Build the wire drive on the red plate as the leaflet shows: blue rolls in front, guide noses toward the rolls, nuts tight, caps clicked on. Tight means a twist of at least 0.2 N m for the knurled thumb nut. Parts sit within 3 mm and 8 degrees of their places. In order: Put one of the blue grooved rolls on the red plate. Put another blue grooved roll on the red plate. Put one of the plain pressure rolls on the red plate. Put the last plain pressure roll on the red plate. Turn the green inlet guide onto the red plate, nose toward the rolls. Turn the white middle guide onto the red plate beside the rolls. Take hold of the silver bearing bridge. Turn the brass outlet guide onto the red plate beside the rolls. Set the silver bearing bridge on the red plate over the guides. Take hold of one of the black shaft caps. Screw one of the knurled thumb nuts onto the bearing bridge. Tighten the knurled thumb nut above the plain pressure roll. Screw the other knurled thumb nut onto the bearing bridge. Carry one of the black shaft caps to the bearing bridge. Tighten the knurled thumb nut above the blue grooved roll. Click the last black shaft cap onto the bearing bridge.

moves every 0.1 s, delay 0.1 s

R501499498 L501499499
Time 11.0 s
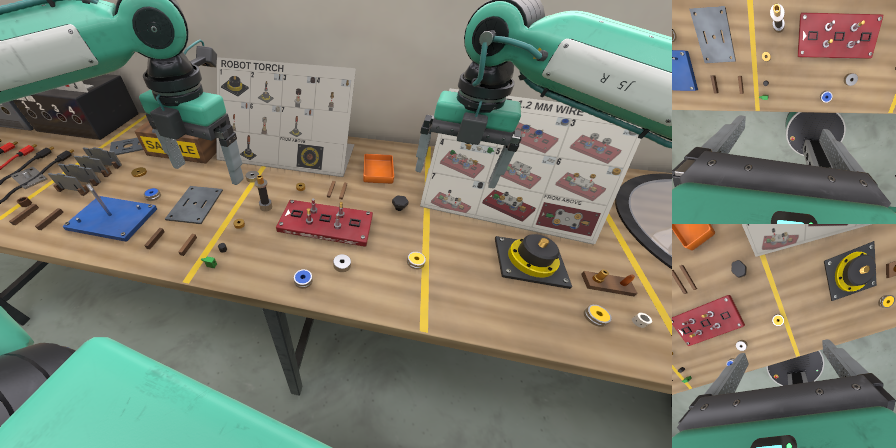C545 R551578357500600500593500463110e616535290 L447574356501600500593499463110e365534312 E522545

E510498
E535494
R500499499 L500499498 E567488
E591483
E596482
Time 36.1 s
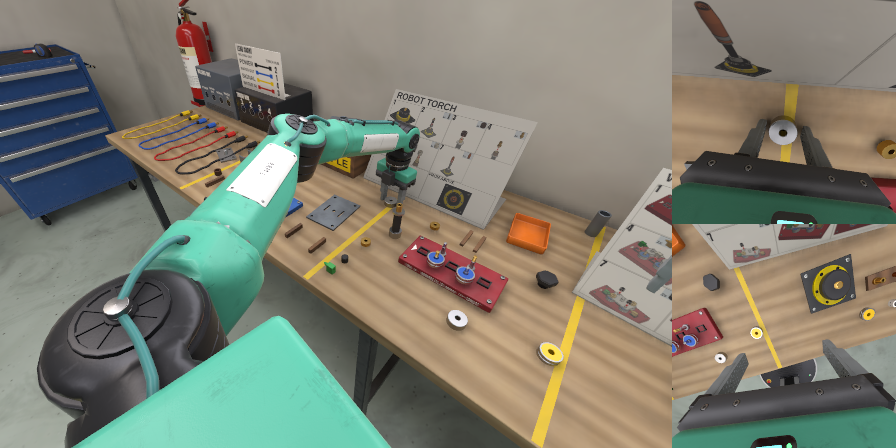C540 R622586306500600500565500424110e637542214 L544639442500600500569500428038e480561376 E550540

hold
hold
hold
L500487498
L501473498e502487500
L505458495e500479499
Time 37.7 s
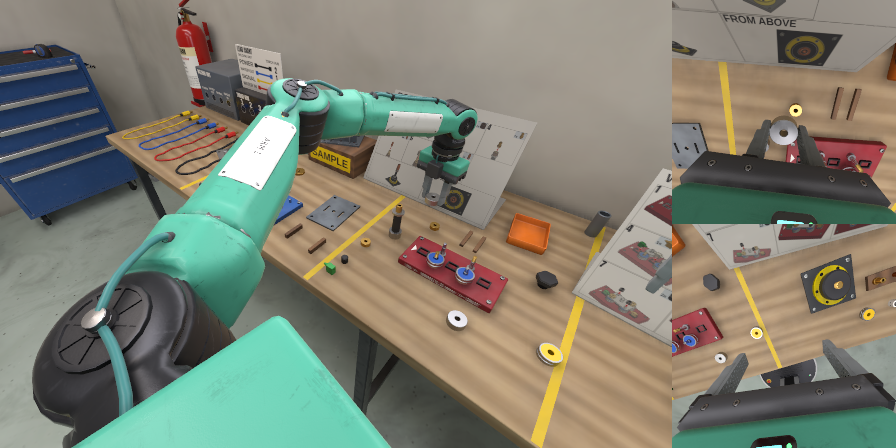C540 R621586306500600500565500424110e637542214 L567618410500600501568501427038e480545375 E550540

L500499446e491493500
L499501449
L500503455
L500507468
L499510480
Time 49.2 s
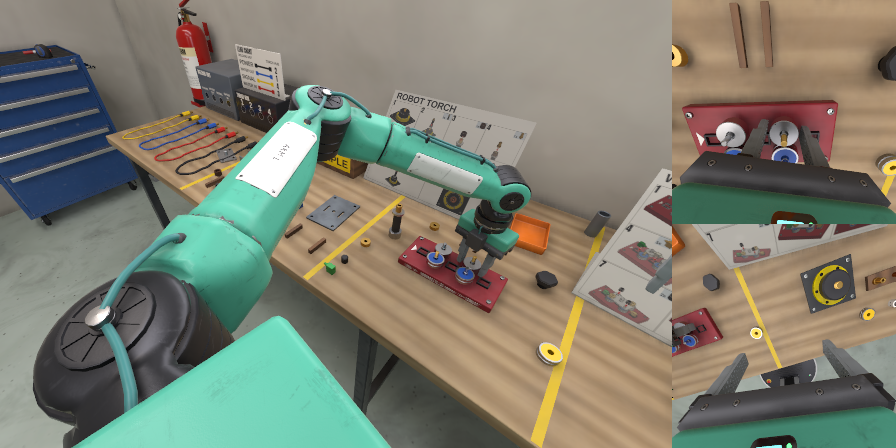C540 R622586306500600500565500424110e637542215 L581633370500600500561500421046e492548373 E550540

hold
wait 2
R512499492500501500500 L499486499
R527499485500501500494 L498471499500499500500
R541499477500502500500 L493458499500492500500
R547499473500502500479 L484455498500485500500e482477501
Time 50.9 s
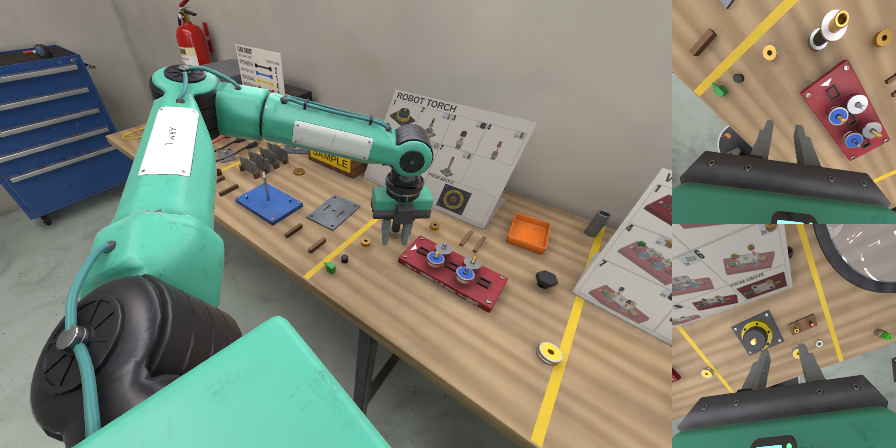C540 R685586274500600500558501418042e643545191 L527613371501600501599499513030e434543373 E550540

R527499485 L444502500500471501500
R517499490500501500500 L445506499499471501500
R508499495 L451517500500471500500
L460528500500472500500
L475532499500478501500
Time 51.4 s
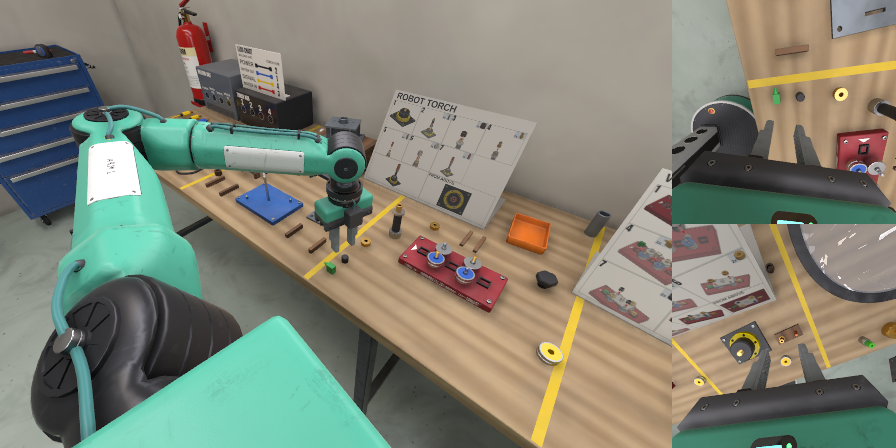C540 R694586269499600500557501418042e643545192 L501620372501600500579499561030e408555362 E550540

L489528499500485501500
L497517499500492500500
L499506499
L499500499
hold
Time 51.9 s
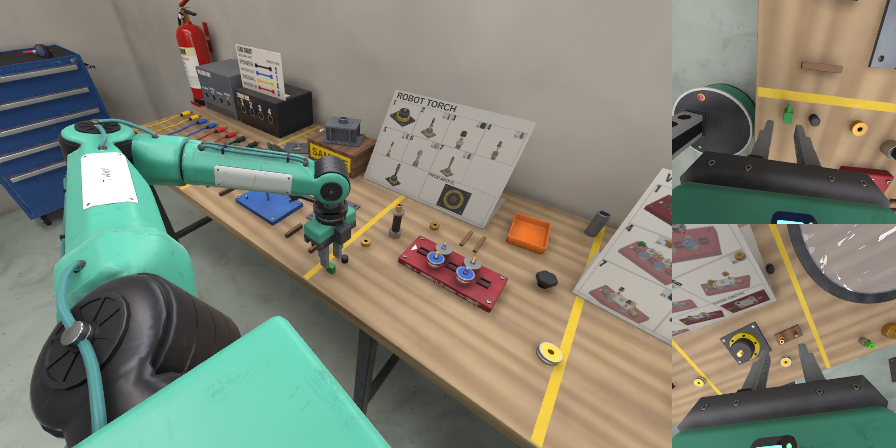C540 R694586269500600500557500418042e643545192 L498629372500600500569500572030e407557360 E550540

hold
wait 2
L500507503500498500500
L500514506501497500500
L500517505
L499516502500499500500
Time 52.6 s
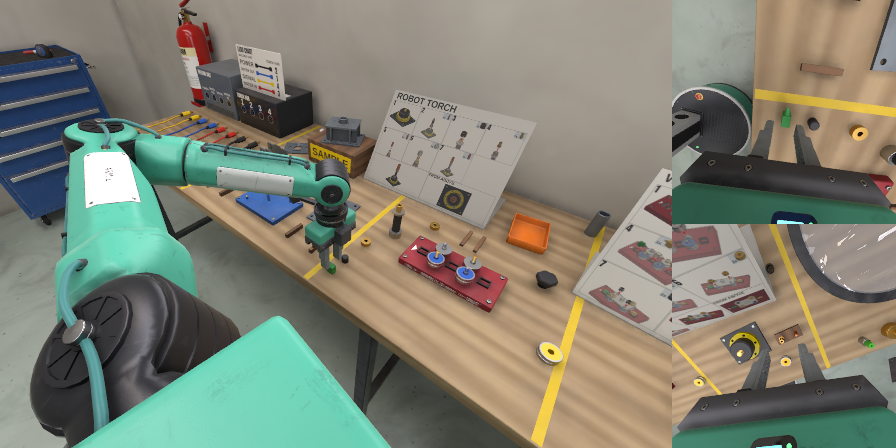C540 R694586269500600500557500418042e643545192 L499633373500600500567500574030e408557361 E550540

L499513500
L499508499
L500503499
L500501499
hold
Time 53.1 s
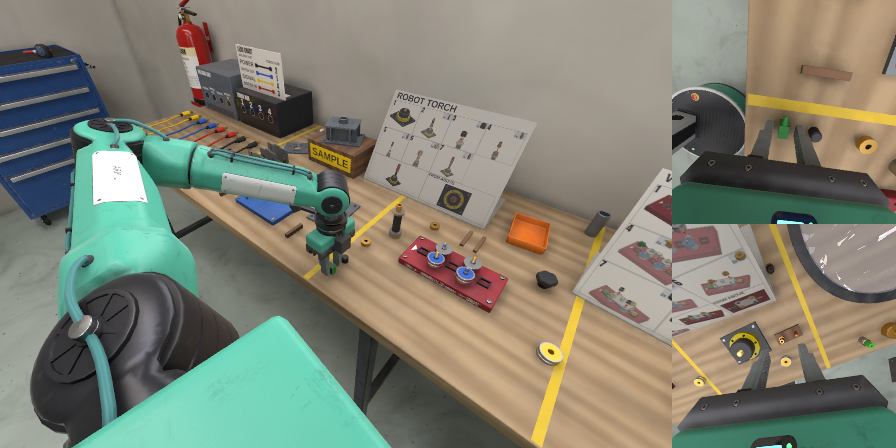C540 R694586269500600500557500418042e643545192 L499638374500600500567500574030e409557362 E550540

L499499499500500500470
hold
hold
hold
hold
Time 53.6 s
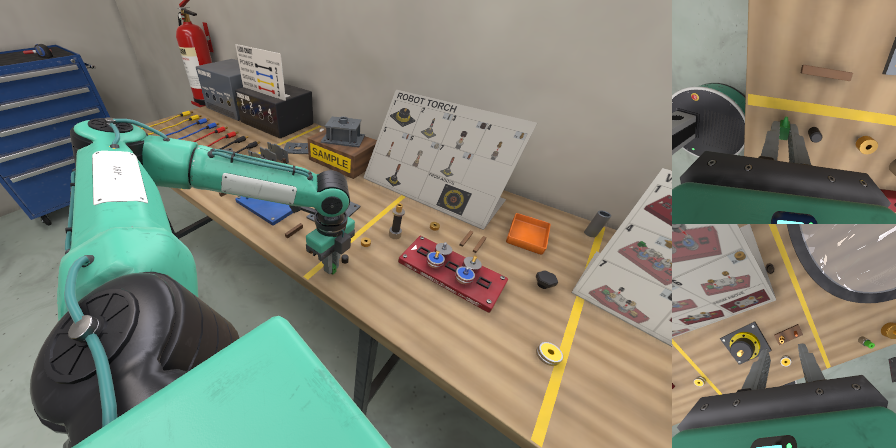C540 R694586269500600500557500418042e643545192 L498638374500600500567500574013e409557362 E550540

hold
L500486499500503500500
L500471499500509500500
L502457499500525500500
L504449499500540500500
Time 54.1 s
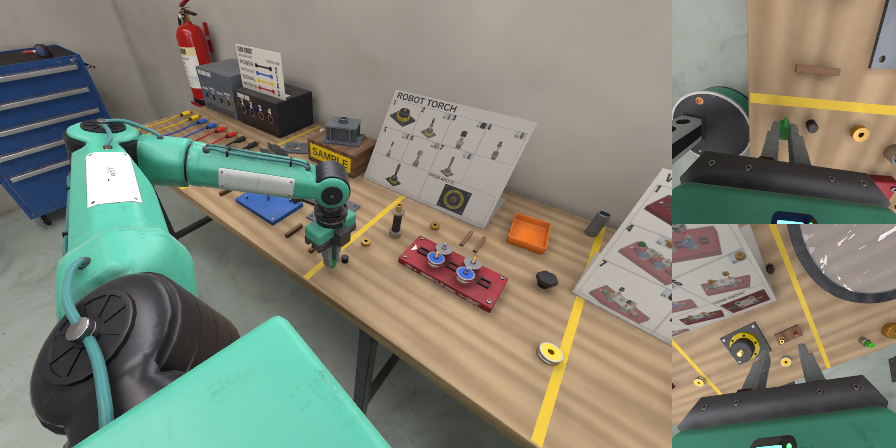C540 R694586269500600500557500418042e643545192 L499628374500600500579500562013e407557361 E550540

L507445501500548500500
L512446502500549501500
L521449503500550501500
R500500499 L530456504499550501500
L540470506499550501500
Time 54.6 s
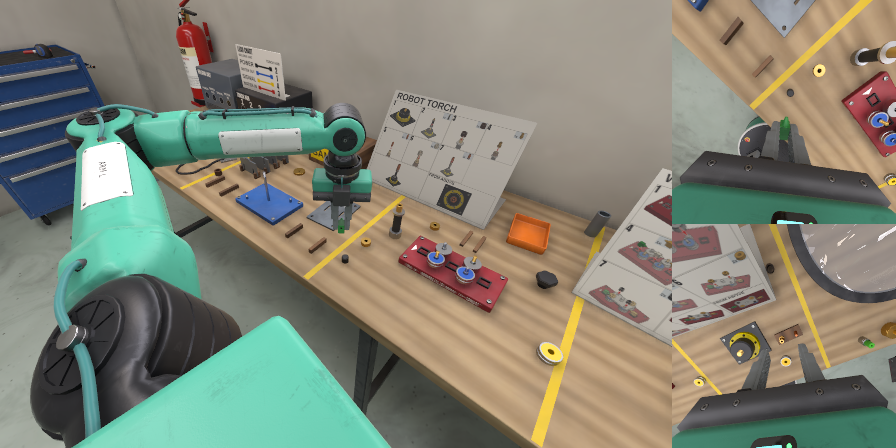C540 R694586269500600500557500418042e643545192 L507601375500600500597500478013e414551365 E550540

L548483508500550500500e550476521
L553493509500550500500e553476519
L554498509500549499500
L554500509500550499500
L553502508500550499500
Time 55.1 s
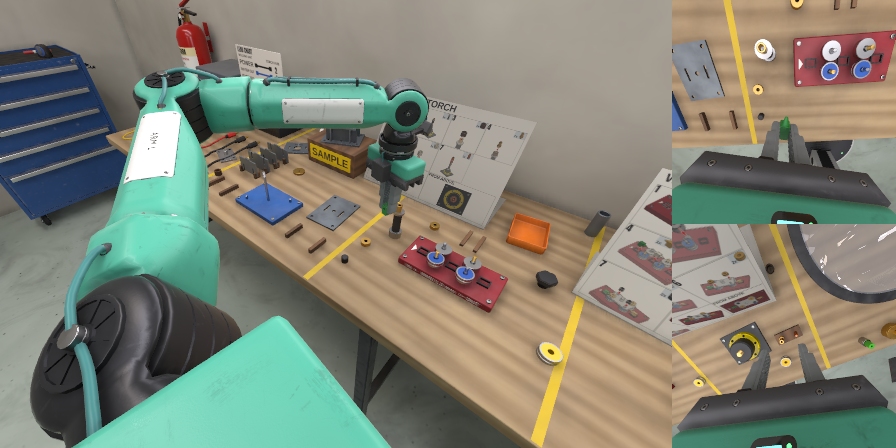C540 R694586269500600500557500418042e643545192 L534597380500600500542500409013e441542374 E550540

L550511508500550500500e554497508
L545523507500550500500e550504506
L534536506500550499500e537511504
L521546504500547499500e525517503
L509550502500538499500
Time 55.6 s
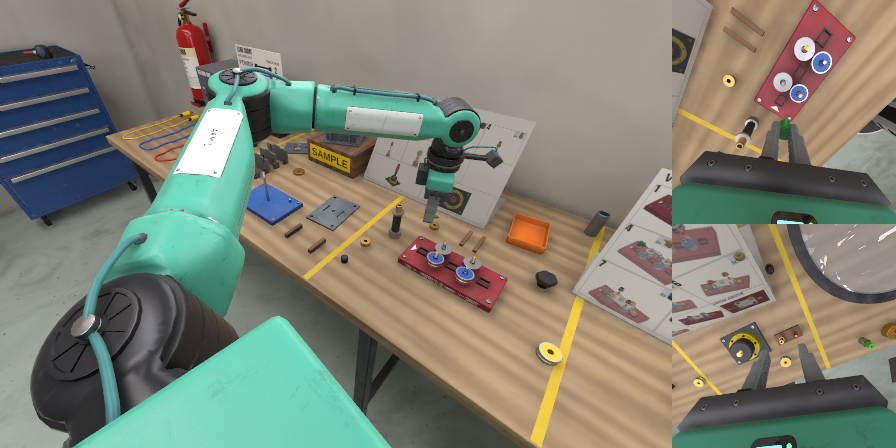C540 R694586269500600500557500418042e642545192 L555611383499600500455499410013e462544377 E550540

L502547500500526499500
L499539500501514499500
L498527500
L498514499
L499505499
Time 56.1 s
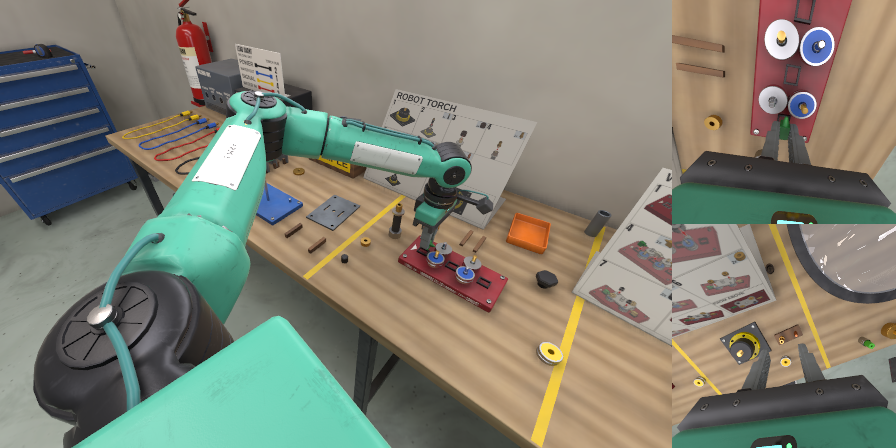C540 R694586269500600500557500418042e642545192 L556629384500600500435500424013e465552378 E550540

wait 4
L499499500
hold
hold
hold
L498500501
L497502502500499500500
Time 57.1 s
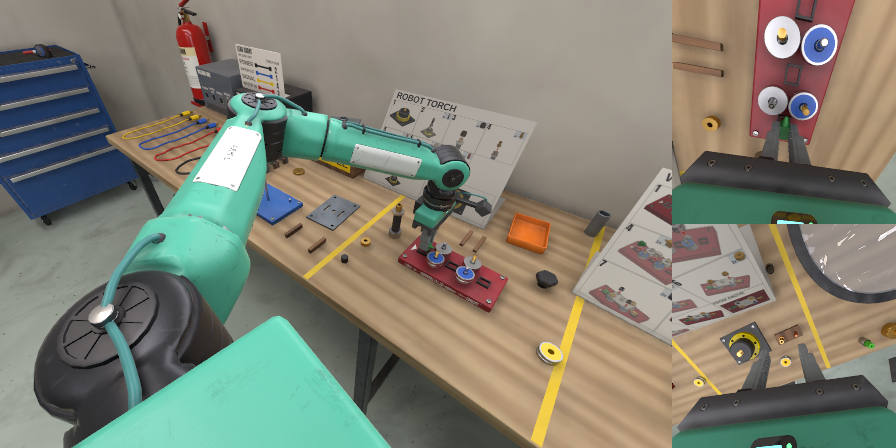C540 R694586269500600500557500418042e642545192 L556629384500600501435501424013e465552378 E550540

L498502502
hold
hold
hold
L499500499
hold
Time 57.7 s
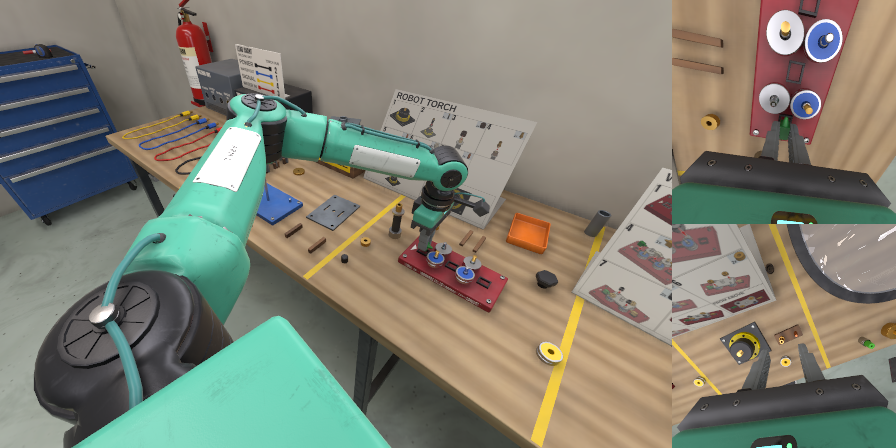C540 R694586269500600500557500418042e642545192 L556630385500600501436500423013e465553378 E550540

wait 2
L500499499
L500500498
L501502498
L501504498
L500506498
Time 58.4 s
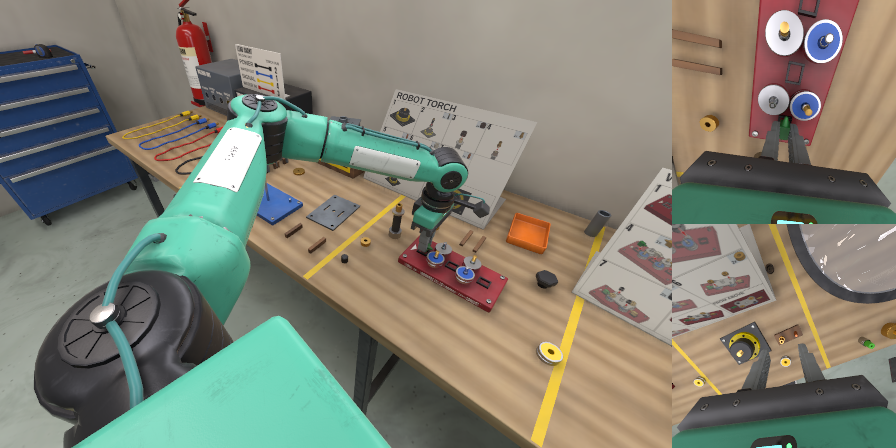C540 R694586269500600500557500418042e642545192 L556631384500600500436500423013e465553378 E550540

L499505499e506501500
L499503500e506500500
Le504501500
hold
hold
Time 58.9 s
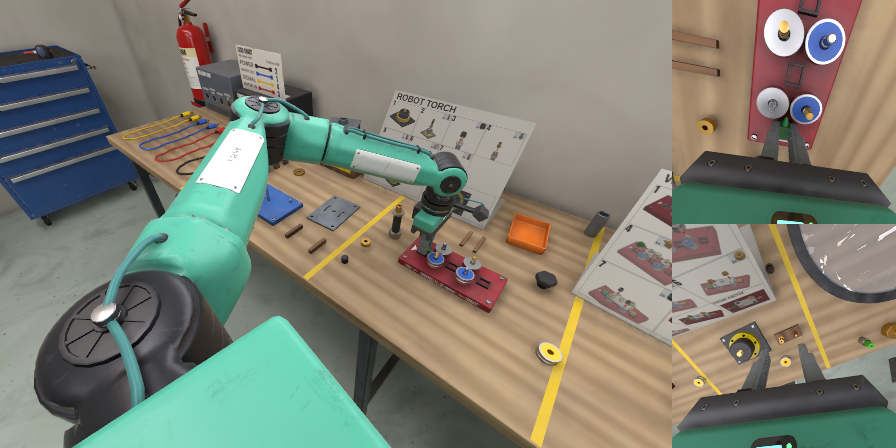C540 R694586269500600500557500418042e643545192 L556633385500600500436501423013e466554378 E550540

L499502500500500500512
hold
hold
hold
hold
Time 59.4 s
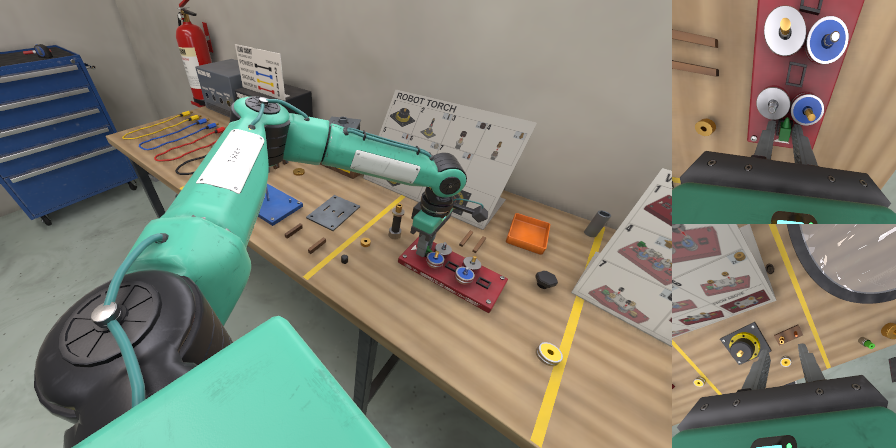C540 R694586269500600500557500418042e642545192 L556634384500600500436500423025e466554378 E550540

hold
hold
hold
L499487499
R499499499 L499473499
L500459499
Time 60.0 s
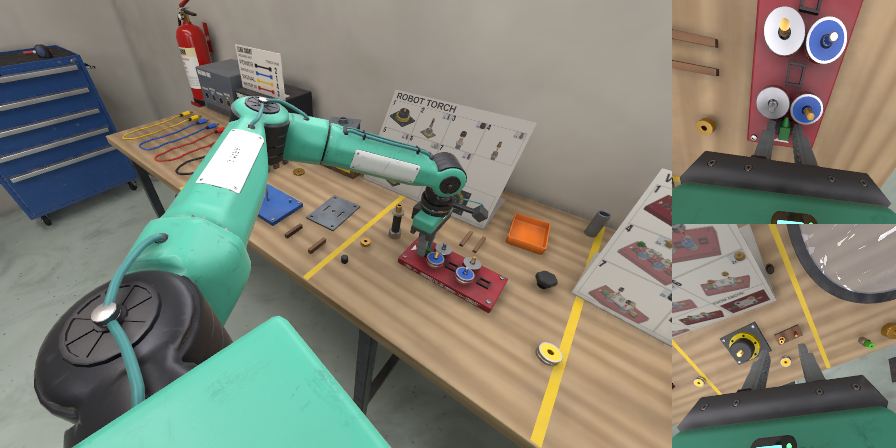C540 R694586269500600500557500418042e642545192 L556631384500600500436501423025e464552378 E550540

L500452499e499480498
L500448499
L500447499
L500448499
L499451499e502481497
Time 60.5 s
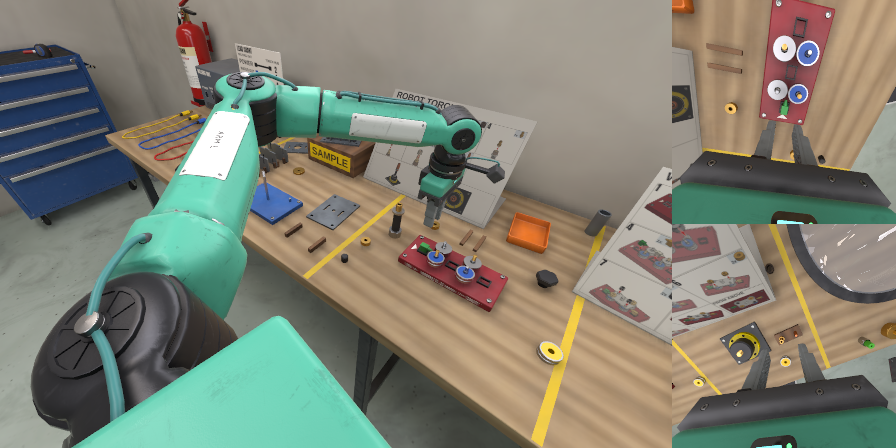C540 R694585269500600500557500418042e642544192 L556605384501600501436501424025e462542377 E550540

L499458500
L500464499
L500475499
L500483500
L499491500
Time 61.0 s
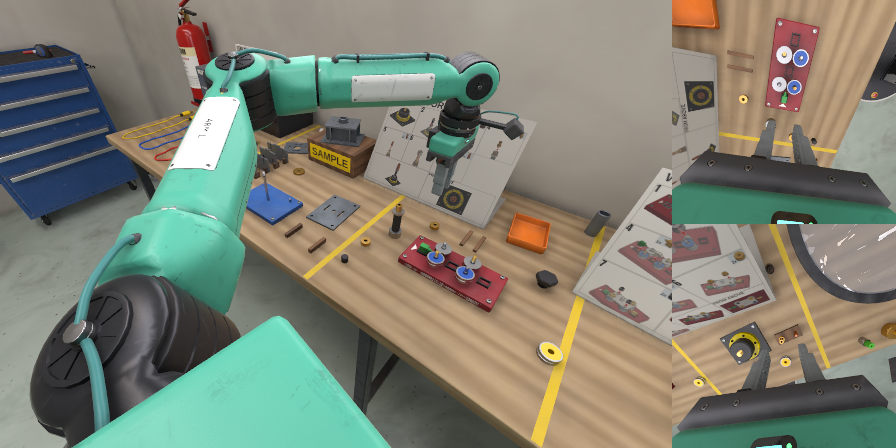C540 R694586269500600500557500418042e642545192 L556587384500600500436501424025e463536376 E550540

hold
hold
hold
B500502500
B501507499
B503514498
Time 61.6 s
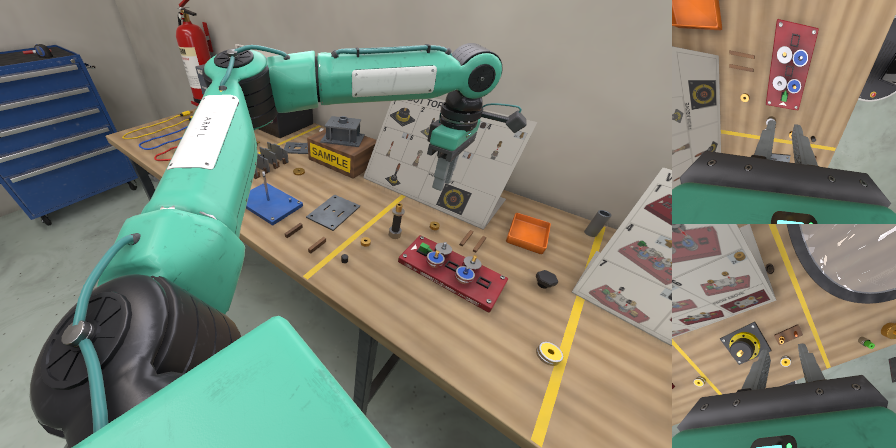C540 R694586269500600500557501418042e642545193 L556585384500600501436501424025e462536376 E550540

B504523497
B505531496
B507538495
B508544494
B509550493
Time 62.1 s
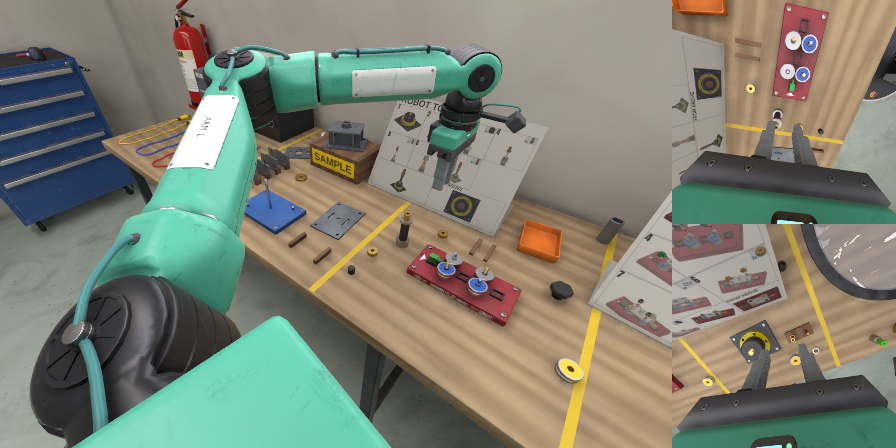C540 R694586270500600500557501418042e641545194 L556585384500600501436501424025e462536378 E550540

B510556492
B511561492
B511565491
B512569491
B512571490
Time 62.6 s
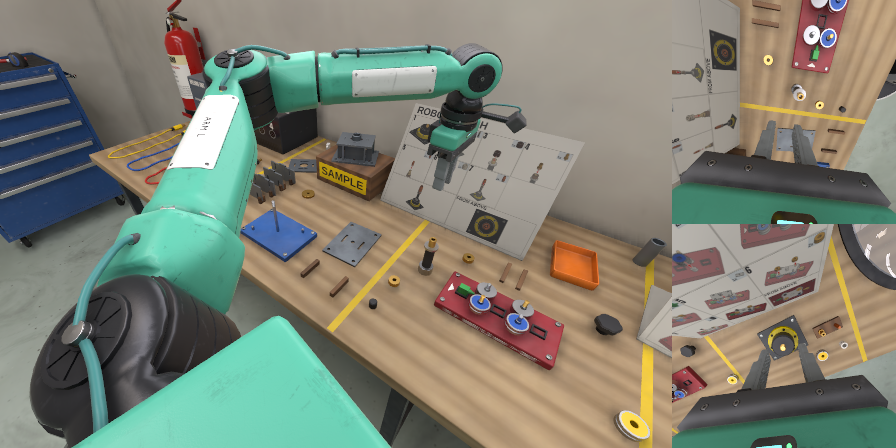C540 R694586269500600500557501418042e640545195 L556585384500600501436501424025e461536379 E550540

B513572490
B513573490
B513572491
B513572490
B513570490
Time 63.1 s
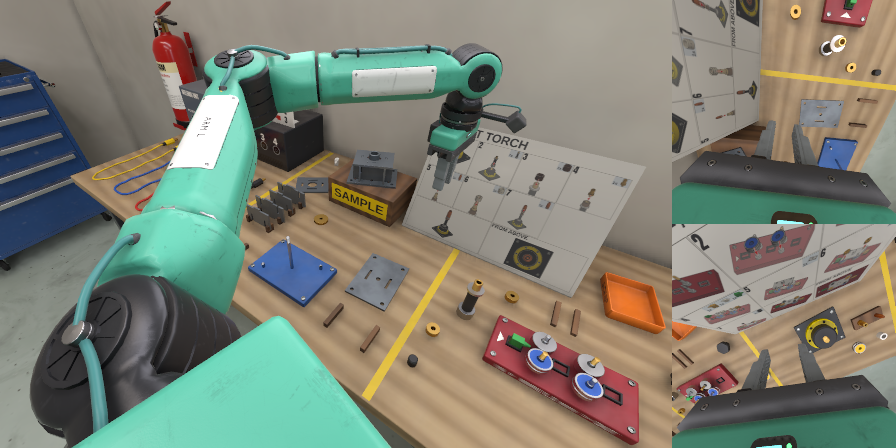C540 R694586269500600500557500418042e640545195 L556585384500600500436501424025e461536379 E550540

B512567491
B511563492
B510558492
B509553493
B508547494
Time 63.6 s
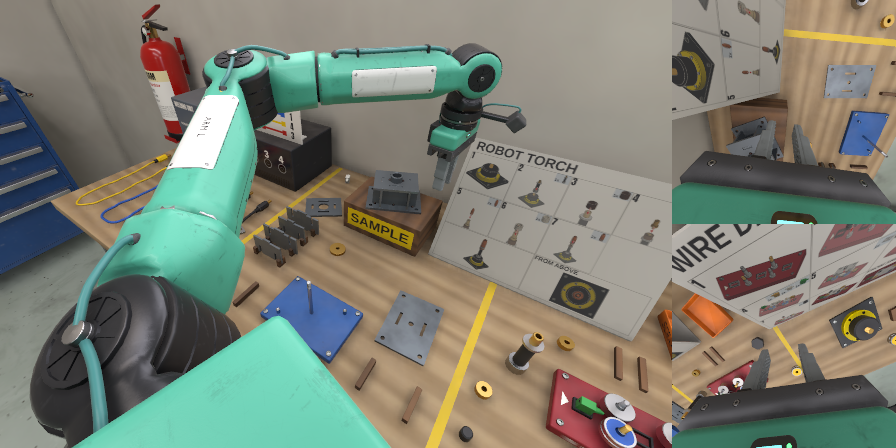C540 R694585269500600500557500418042e641545193 L556585384500600500436500424025e462536377 E550540

B507540494
B506534495
B505527496
B503518498
B502510499
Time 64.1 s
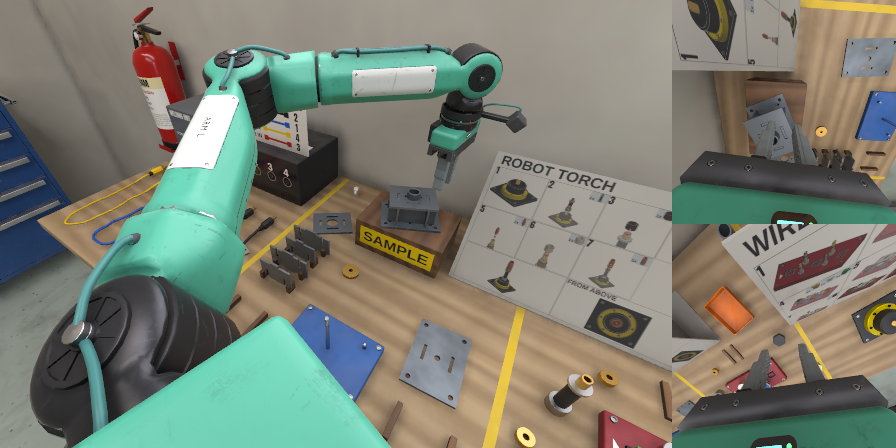C540 R694585269500600500557500418042e642545192 L556585384500600500436500424025e463536375 E550540

hold
hold
hold
hold
hold
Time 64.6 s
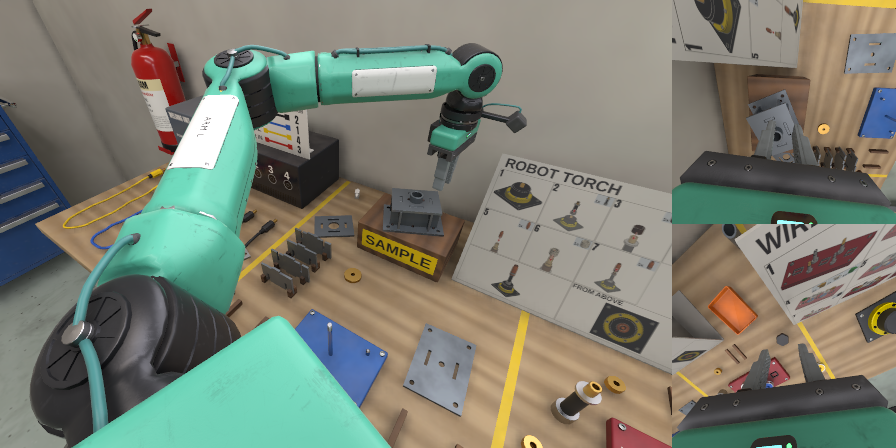C540 R694586269500600500557500418042e642545192 L556585384500600500435501424025e462536376 E550540

E494503
E471513
E440527
E411540
E401545
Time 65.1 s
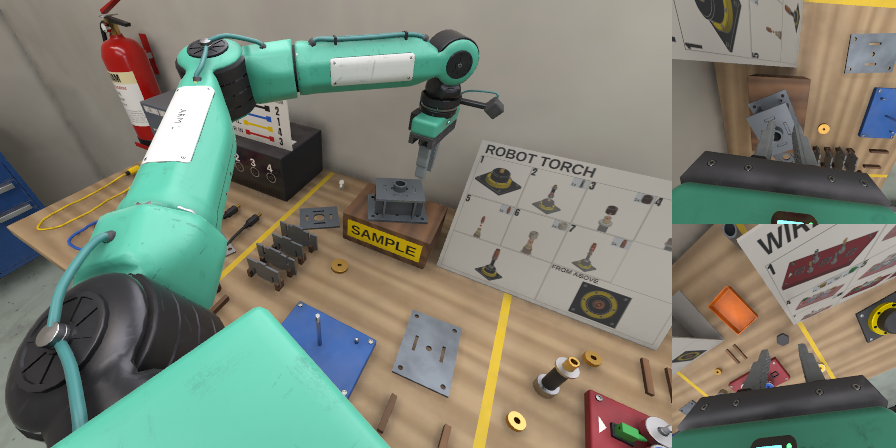C544 R686584297500600500568500426042e646543213 L534584391500600500447501415025e442534369 E542544

E412540
E442526
hold
hold
hold
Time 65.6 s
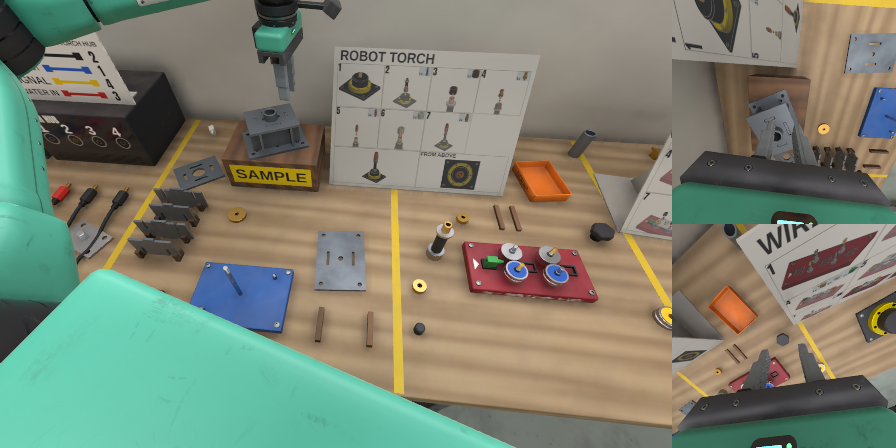C553 R650581360500600500589500455042e642540267 L475581395500600501480501402025e397531342 E521553

hold
hold
hold
L488499506500493499500
L475499514500484498500
L462499521500476497500
